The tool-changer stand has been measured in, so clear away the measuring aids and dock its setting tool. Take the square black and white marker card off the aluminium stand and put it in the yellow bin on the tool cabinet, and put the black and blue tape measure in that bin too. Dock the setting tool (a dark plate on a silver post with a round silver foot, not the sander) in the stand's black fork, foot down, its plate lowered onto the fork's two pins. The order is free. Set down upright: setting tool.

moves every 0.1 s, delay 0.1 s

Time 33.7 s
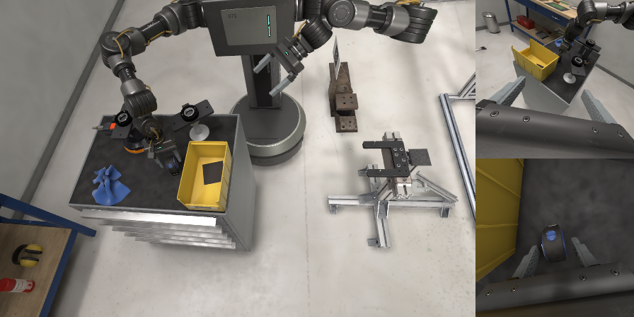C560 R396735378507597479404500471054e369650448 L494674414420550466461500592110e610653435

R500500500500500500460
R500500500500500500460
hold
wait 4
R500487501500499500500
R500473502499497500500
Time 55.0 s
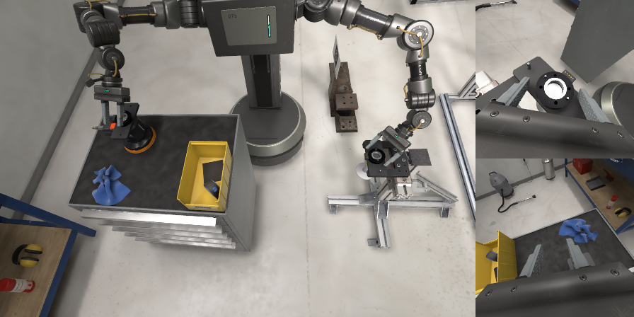C560 R361681391481567428403500526046e340642489 L608780391433563460448500586094e636692468

L502474504498500499500
L503468508497501498500
L506463512496501497500
L508461516495500497500
L509461519494500496500
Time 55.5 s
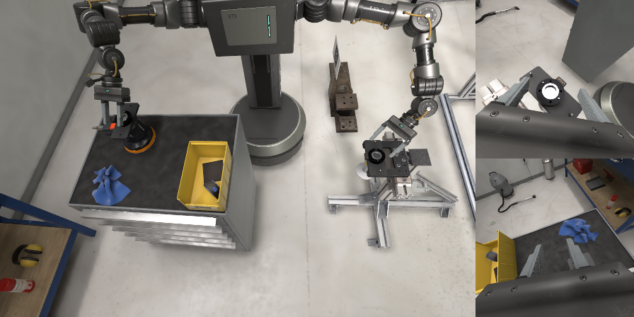C560 R361681391481567428403500526046e340642489 L611762396437563455449509585094e643682480

L510463519494500496500
L509468516495501496500
L507475513496501497500
L503485507
L501495503499500500500
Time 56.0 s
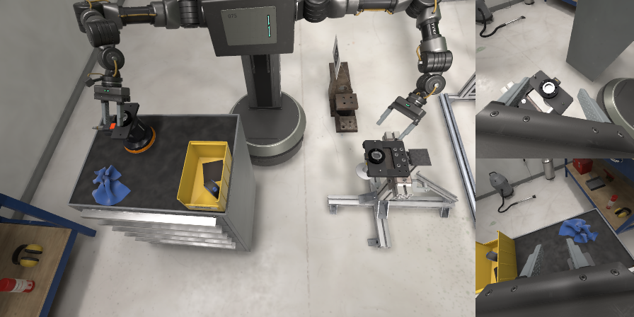C560 R361681391481567428403500526046e340642489 L615750403440563451450518585094e646676496

hold
L500501500
hold
hold
hold
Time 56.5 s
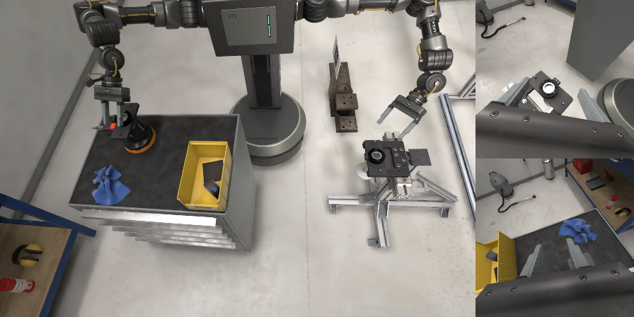C560 R361681391481567428403500526046e340642489 L615750403440563451450518585094e646676496

hold
hold
hold
hold
hold
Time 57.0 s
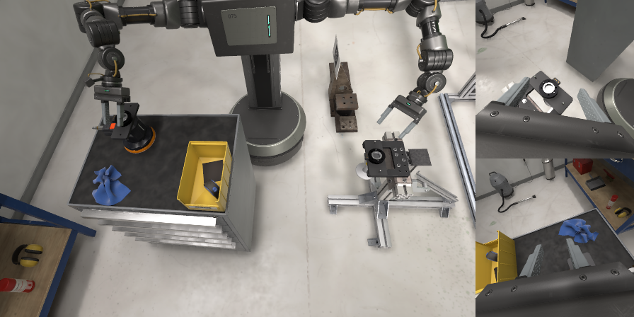C560 R361681391481567428403500526046e340642489 L615750403439563451450518585094e646676496

done
